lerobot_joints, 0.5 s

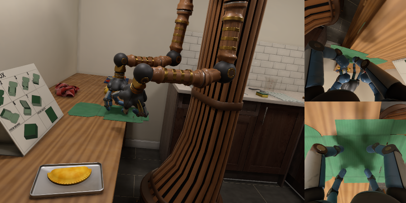R joints -24 -1 4 93 0 -92 -99, 503 -88 875, 0 0 -100, -49 87 0, 100, tips 0 -60 179, 60 0 179, 0 59 179, -59 0 179. L joints -35 -9 39 98 42 -91 -127, 495 151 930, 5 -59 -80, 57 68 -47, 15, tips 0 0 178, 34 0 132, 0 -34 132, -34 0 132. Torso joints 657. Camera 733 1163 1297, -33 -90 -28, -94 30 13
{"right_j1.pos": -24.1, "right_j2.pos": -1.0, "right_j3.pos": 3.9, "right_j4.pos": 92.9, "right_j5.pos": -0.1, "right_j6.pos": -91.9, "right_j7.pos": -98.9, "right_grip.pos": 51, "right_thumb_x.pos": 0.0, "right_thumb_y.pos": -59.9, "right_thumb_z.pos": 179.0, "right_index_x.pos": 59.8, "right_index_y.pos": 0.2, "right_index_z.pos": 178.9, "right_middle_x.pos": 0.1, "right_middle_y.pos": 59.5, "right_middle_z.pos": 178.8, "right_ring_x.pos": -59.2, "right_ring_y.pos": 0.1, "right_ring_z.pos": 178.5, "left_j1.pos": -34.7, "left_j2.pos": -8.6, "left_j3.pos": 39.4, "left_j4.pos": 98.3, "left_j5.pos": 41.8, "left_j6.pos": -91.0, "left_j7.pos": -127.1, "left_grip.pos": 7, "left_thumb_x.pos": 0.0, "left_thumb_y.pos": -0.1, "left_thumb_z.pos": 178.5, "left_index_x.pos": 34.4, "left_index_y.pos": -0.2, "left_index_z.pos": 131.9, "left_middle_x.pos": 0.0, "left_middle_y.pos": -34.3, "left_middle_z.pos": 132.0, "left_ring_x.pos": -34.2, "left_ring_y.pos": 0.4, "left_ring_z.pos": 132.1, "t1.pos": 657.5}

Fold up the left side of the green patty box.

{"right_j1.pos": -24.1, "right_j2.pos": -1.0, "right_j3.pos": 4.0, "right_j4.pos": 92.9, "right_j5.pos": -0.2, "right_j6.pos": -92.0, "right_j7.pos": -98.9, "right_grip.pos": 51, "right_thumb_x.pos": 0.0, "right_thumb_y.pos": -60.4, "right_thumb_z.pos": 179.4, "right_index_x.pos": 59.3, "right_index_y.pos": 0.2, "right_index_z.pos": 178.5, "right_middle_x.pos": 0.1, "right_middle_y.pos": 60.0, "right_middle_z.pos": 179.2, "right_ring_x.pos": -59.3, "right_ring_y.pos": 0.1, "right_ring_z.pos": 178.5, "left_j1.pos": -23.2, "left_j2.pos": -11.0, "left_j3.pos": 29.0, "left_j4.pos": 98.1, "left_j5.pos": 41.8, "left_j6.pos": -86.5, "left_j7.pos": -121.2, "left_grip.pos": 8, "left_thumb_x.pos": 0.0, "left_thumb_y.pos": -0.3, "left_thumb_z.pos": 178.9, "left_index_x.pos": 33.8, "left_index_y.pos": -0.2, "left_index_z.pos": 132.4, "left_middle_x.pos": -0.1, "left_middle_y.pos": -33.9, "left_middle_z.pos": 132.5, "left_ring_x.pos": -34.3, "left_ring_y.pos": 0.5, "left_ring_z.pos": 132.0, "t1.pos": 656.9}
